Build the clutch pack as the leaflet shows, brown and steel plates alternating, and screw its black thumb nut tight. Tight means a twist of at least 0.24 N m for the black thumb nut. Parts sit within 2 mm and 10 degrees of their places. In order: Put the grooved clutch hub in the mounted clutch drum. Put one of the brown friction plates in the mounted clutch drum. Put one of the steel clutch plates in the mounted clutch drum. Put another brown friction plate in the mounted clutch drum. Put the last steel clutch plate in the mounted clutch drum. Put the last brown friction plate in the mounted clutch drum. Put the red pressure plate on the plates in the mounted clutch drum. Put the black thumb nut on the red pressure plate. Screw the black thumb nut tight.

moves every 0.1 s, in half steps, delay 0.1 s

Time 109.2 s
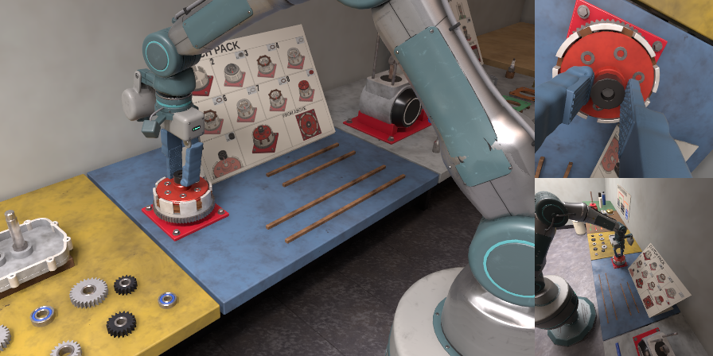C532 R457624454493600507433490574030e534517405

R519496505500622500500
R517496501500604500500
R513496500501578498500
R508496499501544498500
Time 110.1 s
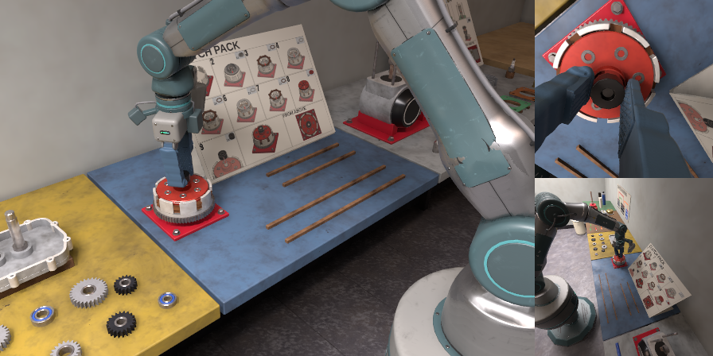C532 R460624455502600509517490598030e533518405

R499496507500474500500
R493496505500444500500
R488498498500412500500
R485498493500390500500
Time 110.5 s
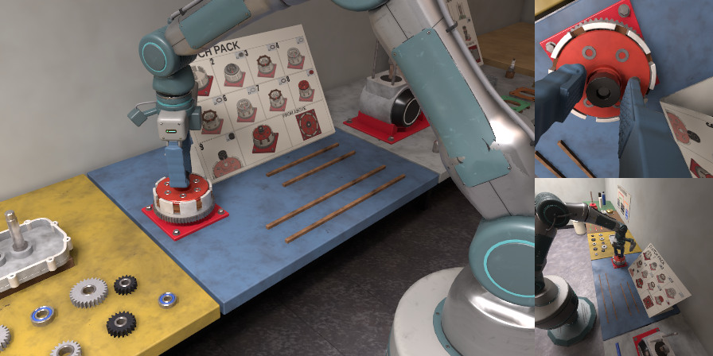C532 R459624456499600510492490599038e533517405

R485498490500378500500
R485498487500374500500
R488498483499374502500
R493496481499376502500
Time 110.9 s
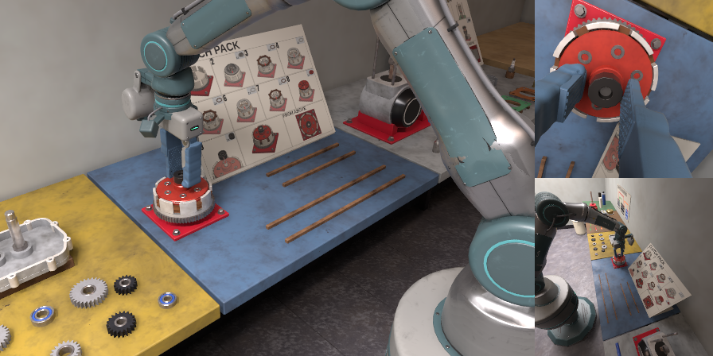C532 R456624454493600506420491560038e533517405

R498496480499376502500
R501496480499376502500
R504498480499374502500
R508498481500374500500
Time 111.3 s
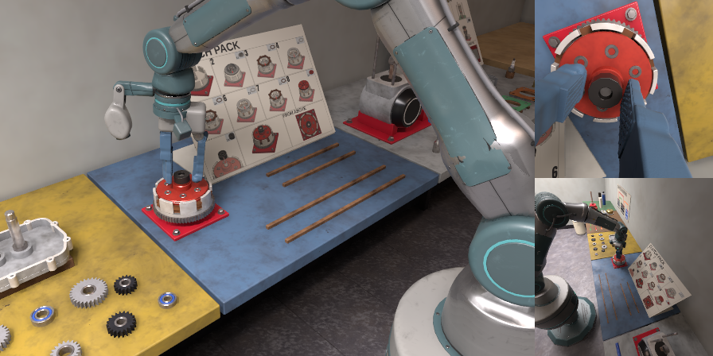C532 R455624450491600498403490478038e534517406

R514498483500376500500
R517498486498376499500
R520500491498376499500
R522500492500374500500
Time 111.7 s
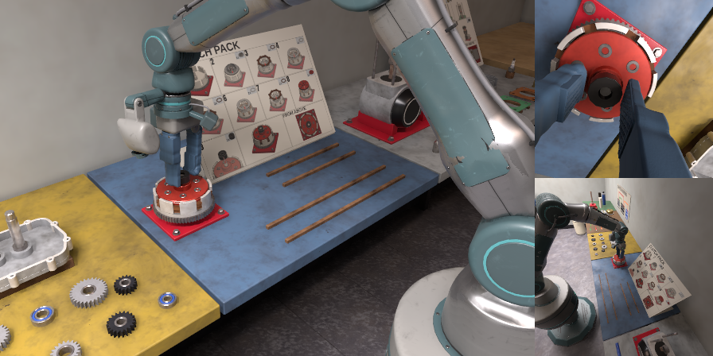C532 R457624447496600491454490412038e533518407

R524498496500374500500
R523496501500376500500
R520496507498376499500
R521496509500376500500
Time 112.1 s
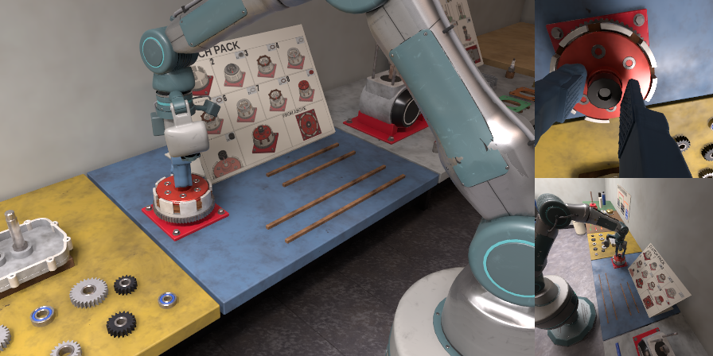C532 R462624447504600491538490408038e532518407

R517498514500376500500
R513498516501376498500
R507498519501374498500
R506498518500378500500
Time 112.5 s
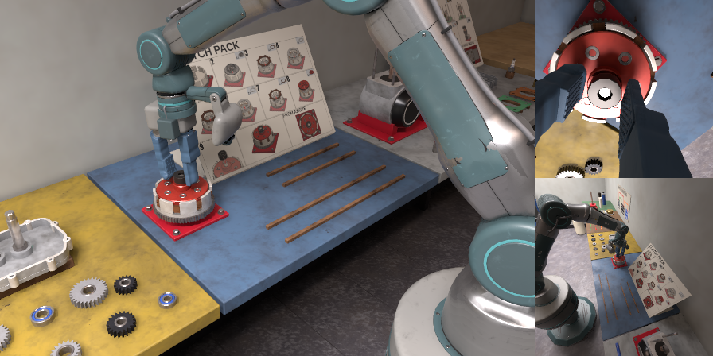C532 R464624450510599497595490469038e532519407

R500496516500398500500
R495496512502422501483
R496496505502456501500
hold
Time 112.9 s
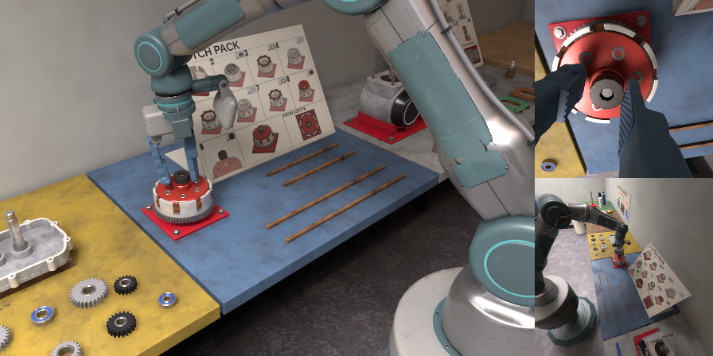C532 R463624453509600503593490534037e531519406

R501498498500498500500
hold
hold
R503498500500504500500
R503498497500526500500
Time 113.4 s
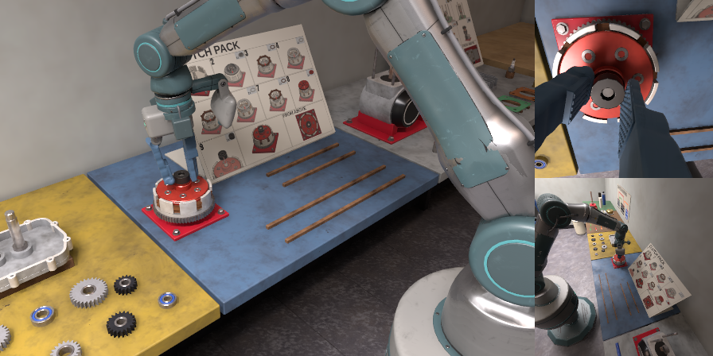C532 R463624453509600504592490537030e531519406

R504498493500556500500
R502498488500588500500
R500498484500610500500
R497498485500622500500
